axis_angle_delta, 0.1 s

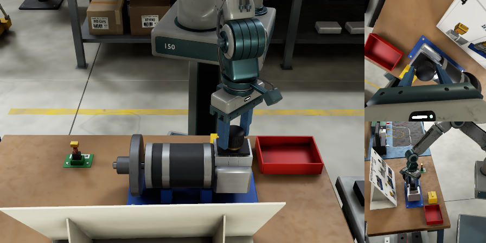R 597 216 170, 0 0 -100, 86 -51 0, 56. Camera 1317 315 741, -77 -23 -60, -29 96 0

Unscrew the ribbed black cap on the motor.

position: 0.0 0.0 0.0; rotation: 0.00 0.00 -1.00 30.7
